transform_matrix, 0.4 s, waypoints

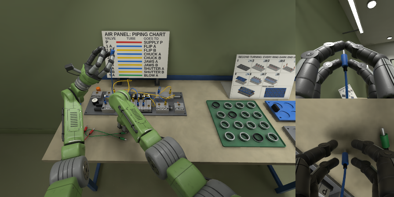R 579 110 36, 13 -5 -99, -77 63 -13, 21, tips 19 -18 147, 18 18 147, -18 19 146, -18 -19 147. L 611 154 472, 23 -68 69, -93 -37 -6, 0, tips 18 6 146, 18 -6 146, -18 -12 146, -18 13 146. Base. Head 0 46. Camera 116 2 741, 70 0 -72, 0 -100 0
right matrix: -0.630 -0.765 0.130 0.579 -0.775 0.630 -0.052 0.110 -0.042 -0.134 -0.990 0.036; gripper: 0.021; thumb: 0.019 -0.018 0.147; index: 0.018 0.018 0.147; middle: -0.018 0.019 0.146; ring: -0.018 -0.019 0.147
left matrix: -0.301 -0.927 0.226 0.611 0.629 -0.370 -0.684 0.154 0.717 -0.064 0.694 0.472; gripper: 0.000; thumb: 0.018 0.006 0.146; index: 0.018 -0.006 0.146; middle: -0.018 -0.012 0.146; ring: -0.018 0.013 0.146
base: 0.000 0.000 0.000
head: 0.000 0.798

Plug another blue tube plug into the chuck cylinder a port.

right matrix: -0.631 -0.765 0.130 0.579 -0.775 0.630 -0.053 0.110 -0.042 -0.134 -0.990 0.036; gripper: 0.006; thumb: 0.019 -0.010 0.147; index: 0.018 0.010 0.147; middle: -0.018 0.011 0.147; ring: -0.018 -0.011 0.147
left matrix: -0.302 -0.927 0.223 0.611 0.640 -0.370 -0.673 0.154 0.706 -0.061 0.705 0.473; gripper: 0.001; thumb: 0.018 0.004 0.145; index: 0.018 -0.002 0.144; middle: -0.018 -0.004 0.144; ring: -0.018 0.005 0.144
head: 0.000 0.807
